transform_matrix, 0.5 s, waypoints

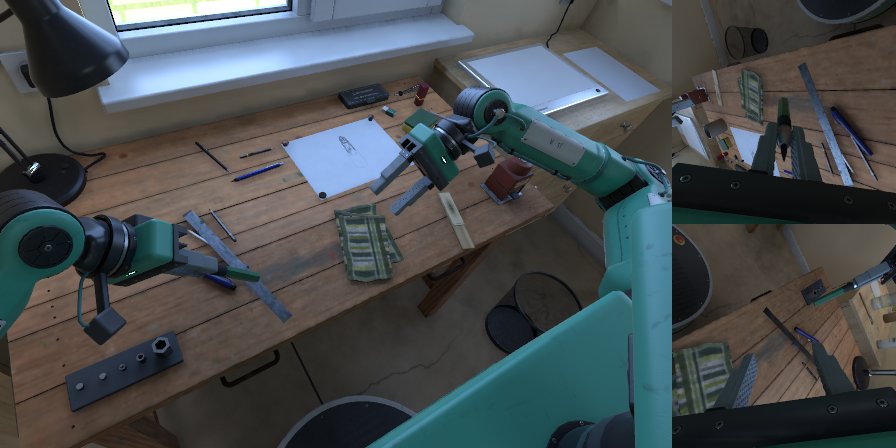R 446 -136 219, -11 79 -60, 31 60 74, 60. L 447 182 212, -3 -66 -75, 37 69 -62, 15. Base. Camera 158 205 699, 46 -39 -80, -48 -87 14
right matrix: -0.946 0.306 -0.105 0.446 0.107 0.604 0.790 -0.136 0.305 0.736 -0.604 0.219; gripper: 0.060
left matrix: -0.930 0.365 -0.028 0.447 0.292 0.692 -0.660 0.182 -0.221 -0.622 -0.751 0.212; gripper: 0.015
base: 0.000 0.000 0.000

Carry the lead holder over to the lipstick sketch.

right matrix: -0.913 0.401 -0.072 0.448 0.084 0.360 0.929 -0.108 0.398 0.843 -0.363 0.220; gripper: 0.049
left matrix: -0.988 0.150 -0.026 0.450 0.095 0.475 -0.875 0.139 -0.119 -0.867 -0.484 0.217; gripper: 0.008
